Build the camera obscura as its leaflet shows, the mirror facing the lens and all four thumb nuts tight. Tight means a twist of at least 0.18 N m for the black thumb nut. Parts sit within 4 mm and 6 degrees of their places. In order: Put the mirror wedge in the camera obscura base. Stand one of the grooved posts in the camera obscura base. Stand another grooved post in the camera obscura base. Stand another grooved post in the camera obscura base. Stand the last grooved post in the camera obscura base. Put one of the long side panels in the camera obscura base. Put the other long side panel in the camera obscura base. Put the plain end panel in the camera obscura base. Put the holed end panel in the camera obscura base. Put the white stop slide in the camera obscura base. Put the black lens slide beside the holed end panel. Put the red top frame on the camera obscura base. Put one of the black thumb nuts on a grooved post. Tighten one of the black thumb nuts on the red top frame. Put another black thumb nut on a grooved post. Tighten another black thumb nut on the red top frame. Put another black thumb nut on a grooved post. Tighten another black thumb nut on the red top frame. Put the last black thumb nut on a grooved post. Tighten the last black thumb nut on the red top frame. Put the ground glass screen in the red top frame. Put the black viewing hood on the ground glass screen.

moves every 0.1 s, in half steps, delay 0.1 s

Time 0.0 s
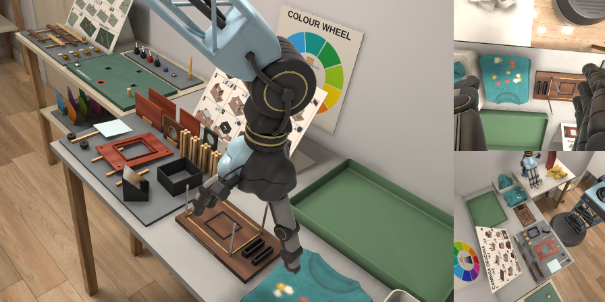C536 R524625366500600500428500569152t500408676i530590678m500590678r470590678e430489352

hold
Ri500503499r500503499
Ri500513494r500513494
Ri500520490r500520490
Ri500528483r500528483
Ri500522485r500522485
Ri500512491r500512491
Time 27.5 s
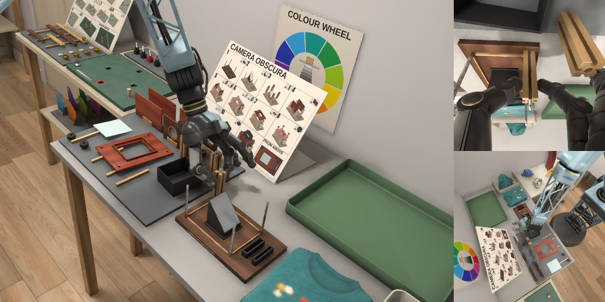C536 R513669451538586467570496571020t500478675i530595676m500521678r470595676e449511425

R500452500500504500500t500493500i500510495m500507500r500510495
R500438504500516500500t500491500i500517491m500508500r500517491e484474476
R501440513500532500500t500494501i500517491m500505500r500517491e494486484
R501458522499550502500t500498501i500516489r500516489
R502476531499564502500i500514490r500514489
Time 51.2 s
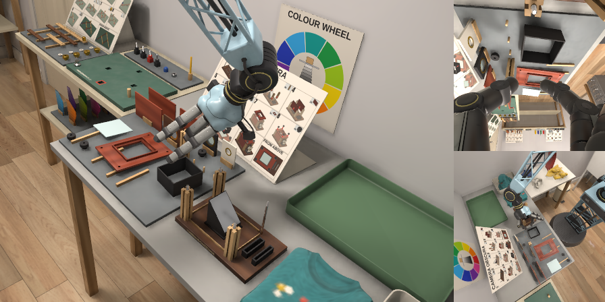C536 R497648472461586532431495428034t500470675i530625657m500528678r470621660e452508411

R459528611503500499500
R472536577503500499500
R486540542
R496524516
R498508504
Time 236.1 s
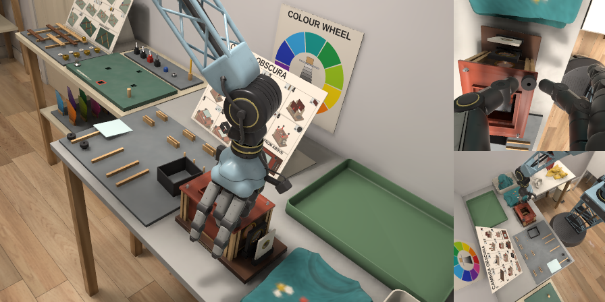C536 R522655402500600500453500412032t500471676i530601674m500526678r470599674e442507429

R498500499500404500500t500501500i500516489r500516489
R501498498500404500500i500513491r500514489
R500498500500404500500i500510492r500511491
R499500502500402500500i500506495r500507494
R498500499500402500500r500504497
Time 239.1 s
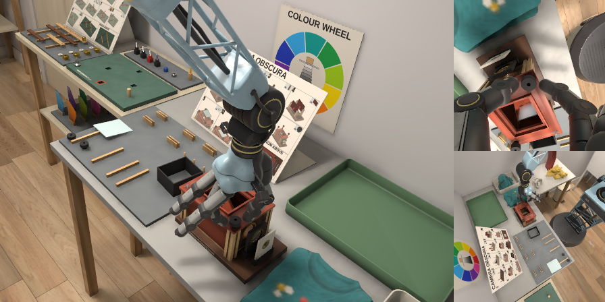C536 R522655402500600500407500464031t500471676i530625657m500526678r470625657e453506354

hold
hold
Rt500502500m500498500
R500502500t500505500m500495500e503504488
Re503508482
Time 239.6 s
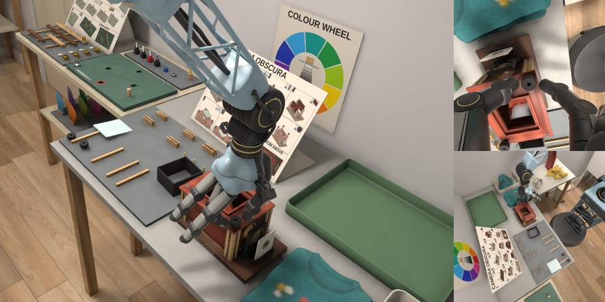C536 R522655402500600500410500457031t500472676i530625657m500526678r470625657e454507353

R501504498500506500500t500505500m500495500
R500502500500540500500t500505500m500495500
R497500501500578500500t500501499m500497499
R498500499500596500500t500504498i500496503m500492497r500496503
R500502500500600500500t500508497i500493506m500487495r500493506
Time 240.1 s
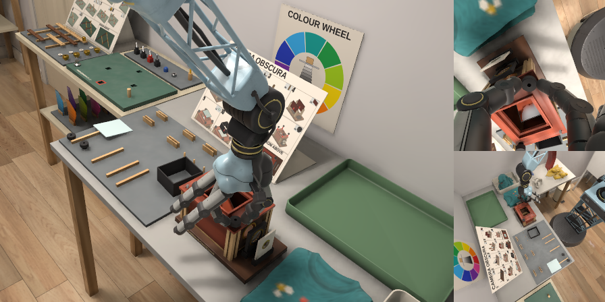C536 R522656402500600500400500495022t500476676i530625657m500521678r470625657e453505358

R500500500500600500500t500510497i500493506m500486495r500493506
R500500500500600500500i500492506r500492506
R500500500500600500500i500492506r500492506
R500500500500600500500i500492506r500492506
R500500500500600500500i500492505m500486495r500492505
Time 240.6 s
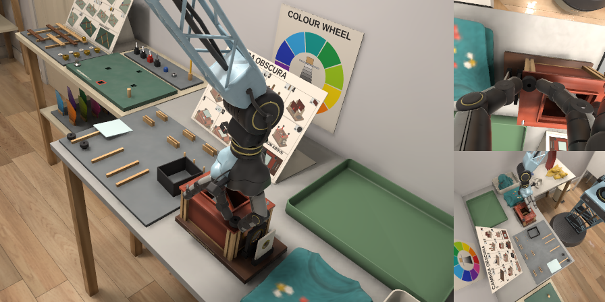C536 R522656402500600500431500573020t500477675i530614665m500520678r470614665e451501369

R500500500500600500500i500492505r500492505
R500500500500600500500i500492505r500492505
R501500498500600500500i500492505r500492505
R501500498499600502500
R501500498499600502500
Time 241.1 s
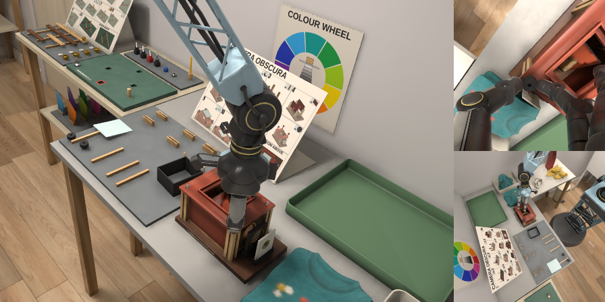C536 R522656402501600500520499598020t500477675i530603673m500520678r470603673e449499381

R500500500500602500500
R500500500498602499500
R500500500500600500500
R500500500500600500500
R498500499500600500500
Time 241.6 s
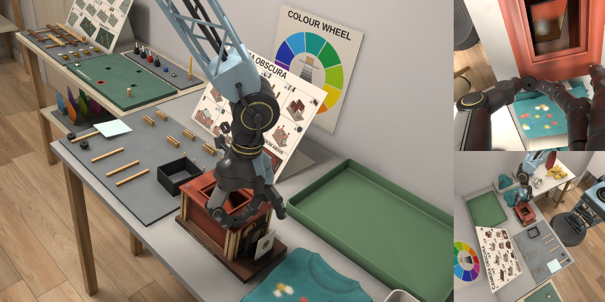C536 R522656402500600500592500540020t500477675i530599675m500521678r470599675e447499394

R500500500500600500500
R500500500500600500500
R500500500500600500500e495506543
R500500500499600502500
R498500499500600500500
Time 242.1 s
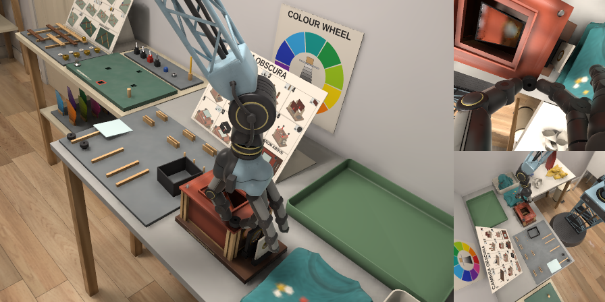C536 R522656402500600501585500448020t500477675i530599675m500521678r470599675e445500407

R498500499498600499500
R498500499498600499500
R498500499500600500500
R498500499500600500500
R500500500500598500500
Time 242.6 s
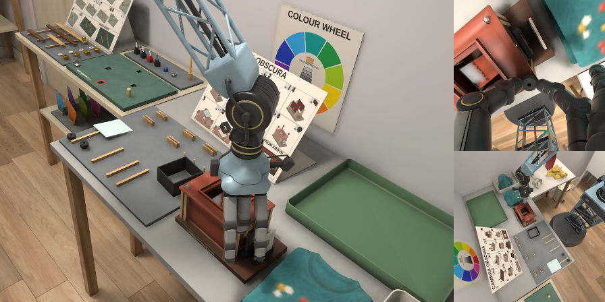C536 R522656402500600500507500400021t500477676i530599675m500521678r470599675e443503420

R502502501500596500500
R500502500499596502500
R500502500499598502500
R501502498498598499500
R500502500498596499500
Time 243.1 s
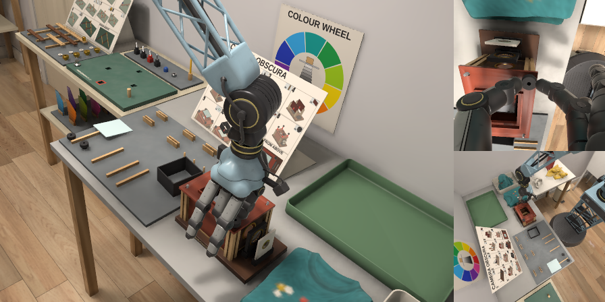C536 R522656402500600501424500434020t500477675i530599675m500520678r470599675e442509433

R499504502500592500500e495536552
R499504502500590500500
R500504500499566502500e498532540
R500504500499528502500
hold
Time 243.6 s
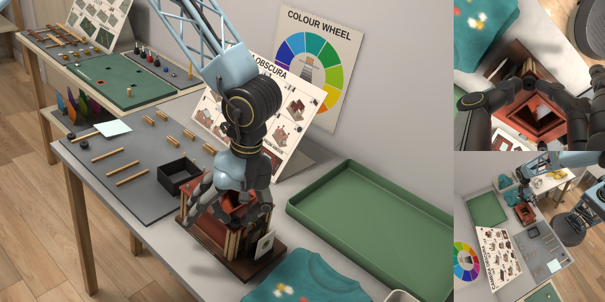C536 R522655401501600500400501509019t500478675i530599675m500520678r470599675e440517446

R499504502500500500500
R500500500
hold
hold
Rt500502499i500502499m500493498r500502499
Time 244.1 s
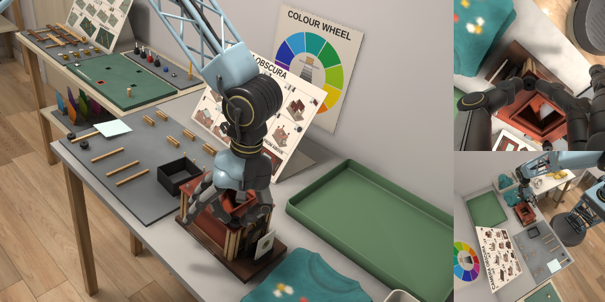C536 R522655401501600500401501513018t500478675i530599675m500520678r470599675e440518446

Ri500505497m500494498r500505497
Rt500501500i500503498m500496499r500503498
Rt500501500i500499500m500499500r500499500
R501500503500488500500t500501500i500497502m500500499r500497502
R501500503500452500500t500500499m500500499
R499500502500420500500t500499500m500500499
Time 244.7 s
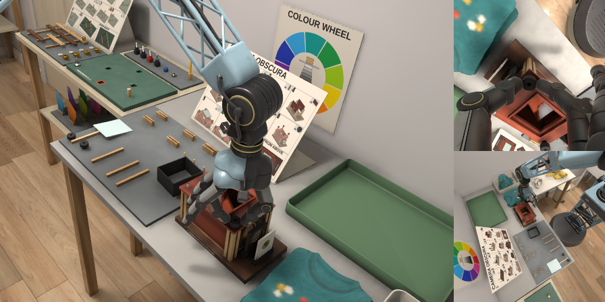C536 R522655402501600500400501505021t500478675i530600674m500521678r470600674e439517446

R500498500500406500500m500501500
R499498502499406502500t500496500m500504500
R499498502499406502500t500495500
R500498500500418500500
R500498500500454500500i500510494r500510494
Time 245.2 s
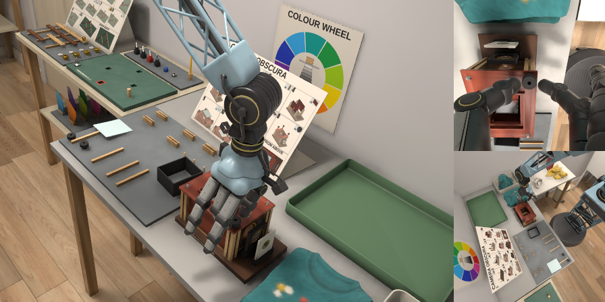C536 R522655402500600499432500427028t500474675i530599675m500525677r470599675e441510435

R500500500500486500500i500513492m500501500r500517489
Ri500513491r500517488
Ri500512492m500501501r500515489
Ri500511491r500510492
Ri500511491r500507494
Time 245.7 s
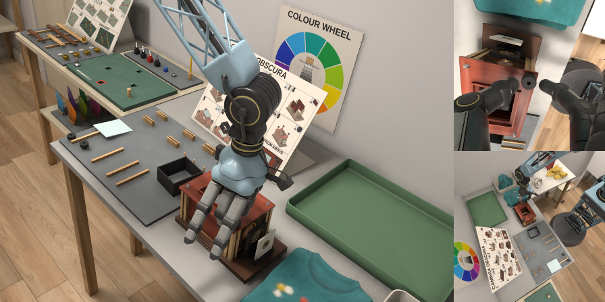C536 R522655402500600499442500419031t500472675i530617663m500526678r470621660e441508431

R500506500t500499501
R498516499502502501500r500502498
R497518501
hold
R500500500
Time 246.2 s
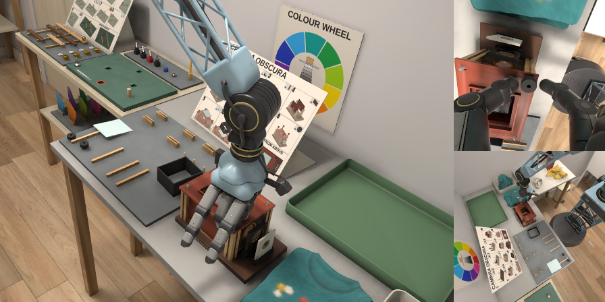C536 R522657402500600500441500419032t500471676i530624657m500526678r470624657e443509431

R500500500
Rt500501500m500499500
Rt500505500m500495500
Rt500506500m500494500
Rt500506500m500494500
Rt500506500m500494500
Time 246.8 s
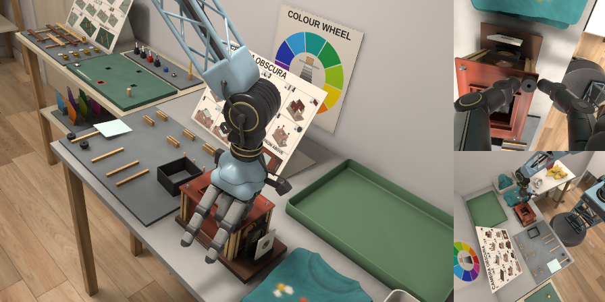C536 R522657402500600500441500419023t500475676i530624657m500522678r470624657e443509431

Rt500501500m500498500
Rt500509497i500498501m500487495r500498501
Rt500520492i500493506m500471486r500493506
Rt500529486i500492506m500459476r500493506
Rt500528486i500492506m500460477r500492506
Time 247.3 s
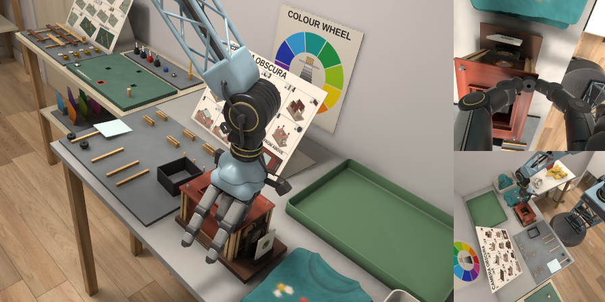C536 R522657402500600500441500419013t500480675i530620660m500516677r470621660e443509431

Ri500492506r500492506
Rt500527487i500492505r500492506
Ri500492505r500492505
Ri500492505r500492505
R500500500500508500500i500492505r500492505
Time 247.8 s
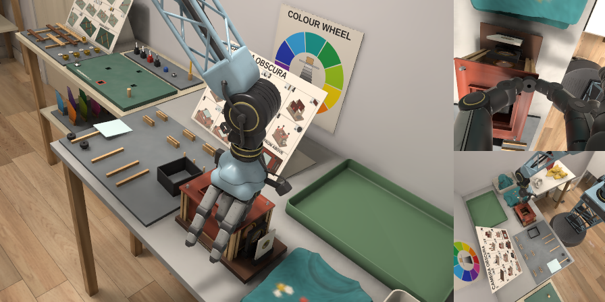C536 R522657402500600500441500419014t500480675i530607669m500517677r470607670e443509431

R500500500501520498500i500492504r500492505
R500500500501528498500i500492504r500492504
R500500500500532500500i500493504r500495502
R500500500500532500500
R500500500500530500500r500497501
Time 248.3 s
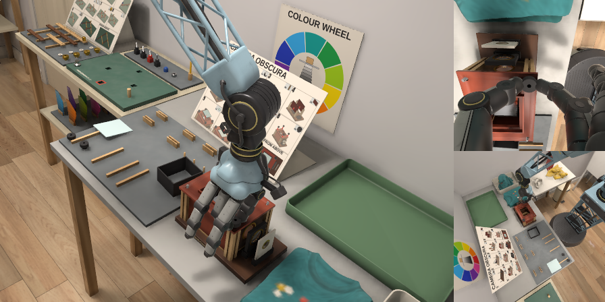C536 R522657402500600500423500436016t500479676i530596676m500518677r470597675e442511435

R501500498500530500500
R500500500500530500500
R501500498500532500500
R501500498500530500500
R501500498501530498500
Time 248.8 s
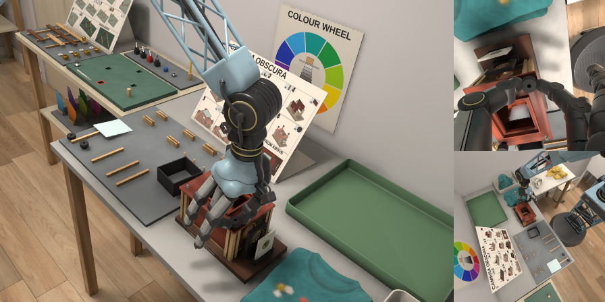C536 R522657402500600500409500458017t500478676i530595676m500519678r470595676e442513438

R501500498501532498500
R501500498500530500500
R501500498500530500500
R499500497500530500500
R499500497500532500500
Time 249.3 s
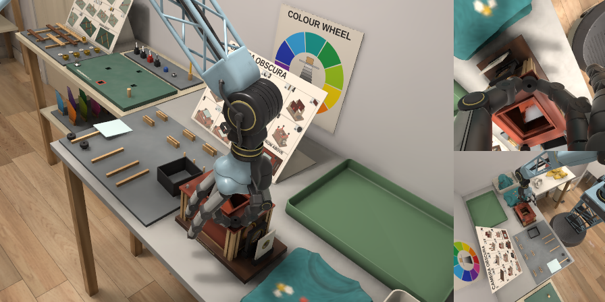C536 R522657402500600500401500489018t500478676i530595676m500519678r470595676e441516443

R501500498500532500500
R499500497500530500500
R499500497500530500500
R499500497500532500500
R499500497500532500500e498516521
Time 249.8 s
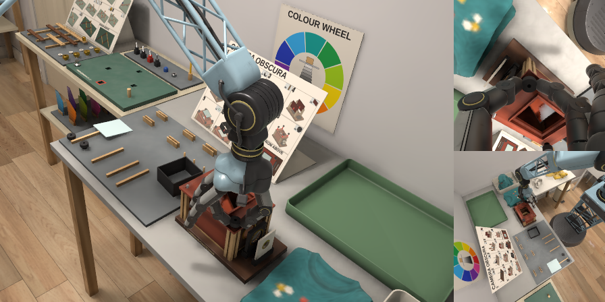C536 R522657402500600501402500518018t500478676i530595676m500519678r470595676e441519446

R499500497498530499500
R499500497498530499500
R499500497500530500500
R499500497500522500500
hold
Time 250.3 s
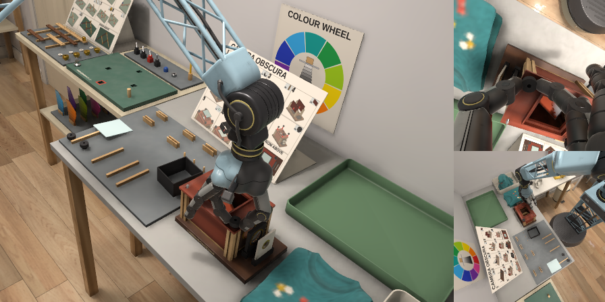C536 R522657402500600500409499541018t500478676i530595676m500519678r470595676e440522450

hold
Rt500527488m500460479
R497498497t500512496m500481493
R497494497t500499500m500499500
R499492497m500501500
R499488497
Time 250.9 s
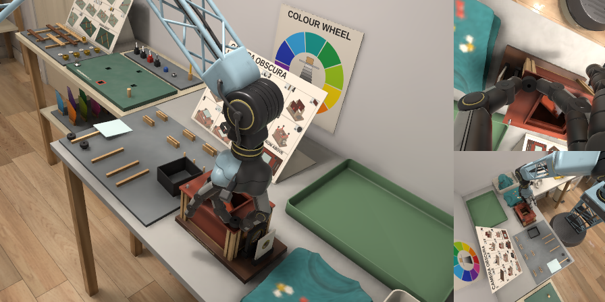C536 R522657402500600500410500543021t500476677i530595676m500521679r470595676e440522450

R501488498501494498500t500500499m500500499
R500492500501462498500t500499499m500500499
R500498500500428500500t500495499i500505497m500505499r500505497
R500498500500412500500t500495500i500517491m500506499r500515492
R502498501500410500500i500522486m500504500r500517491
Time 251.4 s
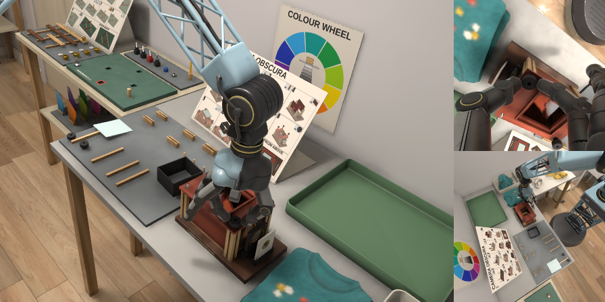C536 R522655402500600500401500517025t500475676i530596676m500523678r470596675e440518446

R499498502500410500500i500518488r500521487
R499498502500408500500i500513490r500515489
R500498500500408500500i500509493r500510492
R500498500500416500500i500506495r500504496
R500500500500448500500r500505496
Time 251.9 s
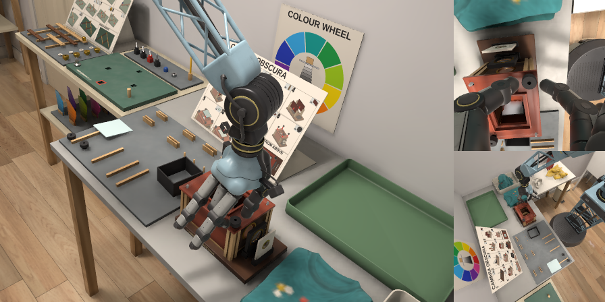C536 R522655402500600500429500430032t500471676i530622659m500527678r470620661e441509432

hold
Ri500501499
Rr500504496
R500502500
R500510500
